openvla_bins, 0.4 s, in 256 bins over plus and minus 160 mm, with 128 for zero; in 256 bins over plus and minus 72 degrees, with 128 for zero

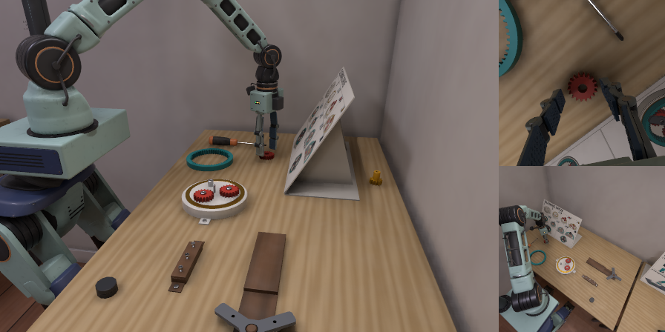R 55 -64 1159, 1 91 42, 62 -34 71, 60. Base. Camera 466, -1 -91 -42

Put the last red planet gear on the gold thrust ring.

129 139 133 128 129 128 109 128 128 128
